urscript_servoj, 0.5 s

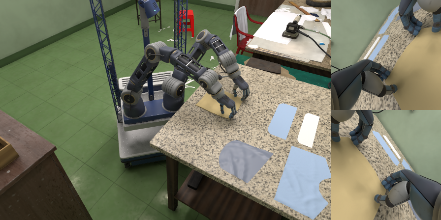R joints -67 25 -29 81 27 39 -22, 598 325 777, 3 4 -100, 62 78 5, 28, tips 13 19 105, 18 60 105, 3 60 105, -10 60 102. L joints -55 -52 -62 118 110 -62 -136, 491 439 777, 4 2 -100, -82 -57 -5, 28, tips 12 -19 105, 17 -59 106, 4 -60 105, -11 -60 102. Torso joints 144. Camera 1387 -137 1602, -72 13 -68, 20 98 -3
servoj([-1.1726, 0.4343, -0.5077, 1.4208, 0.4637, 0.6735, -0.3850]) # right
rq_move(166) # right
set_thumb([0.013, 0.019, 0.105]) # right
set_index([0.018, 0.060, 0.105]) # right
set_middle([0.003, 0.060, 0.105]) # right
set_ring([-0.010, 0.060, 0.102]) # right
servoj([-0.9555, -0.9085, -1.0786, 2.0540, 1.9120, -1.0785, -2.3656]) # left
rq_move(166) # left
set_thumb([0.012, -0.019, 0.105]) # left
set_index([0.017, -0.059, 0.106]) # left
set_middle([0.004, -0.060, 0.105]) # left
set_ring([-0.011, -0.060, 0.102]) # left
set_torso([0.144])

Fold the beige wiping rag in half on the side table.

servoj([-1.1754, 0.4381, -0.5052, 1.4424, 0.4651, 0.6479, -0.3807]) # right
rq_move(195) # right
set_thumb([0.012, 0.024, 0.105]) # right
set_index([0.018, 0.056, 0.105]) # right
set_middle([0.003, 0.055, 0.105]) # right
set_ring([-0.010, 0.055, 0.102]) # right
servoj([-0.9547, -0.9136, -1.0946, 2.0729, 1.8951, -1.0614, -2.3528]) # left
rq_move(198) # left
set_thumb([0.013, -0.024, 0.105]) # left
set_index([0.017, -0.053, 0.106]) # left
set_middle([0.004, -0.055, 0.105]) # left
set_ring([-0.011, -0.055, 0.102]) # left
